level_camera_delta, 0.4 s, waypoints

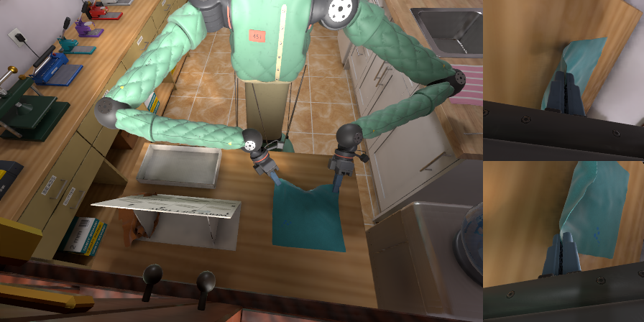R 100 797 393, 49 76 -42, 32 -61 -73, 2. L 319 800 358, -17 72 -67, -8 -69 -72, 2. Base. Camera 868, -4 85 53, 100 5 0

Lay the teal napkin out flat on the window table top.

R506530547496502500498 L505530547495500501498 B500500500
